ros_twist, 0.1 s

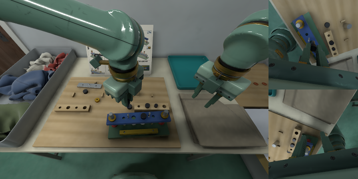R 380 -236 196, 0 0 -100, -81 -59 0, 38. L 374 23 199, 1 -1 -100, 79 -62 1, 16. Base. Head 0 50. Camera 172 0 498, 64 0 -77, 0 -100 0

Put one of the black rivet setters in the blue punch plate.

right_twist: {linear: {x: 0.000, y: 0.000, z: 0.000}, angular: {x: 0.00, y: 0.00, z: 0.00}}
right_gripper: {position: 0.038}
left_twist: {linear: {x: -0.036, y: 0.030, z: -0.050}, angular: {x: -0.01, y: -0.01, z: 0.34}}
left_gripper: {position: 0.000}
cmd_vel: {linear: {x: 0.000, y: 0.000}, angular: {z: 0.00}}
head: {pan: 0.00, tilt: 0.00}
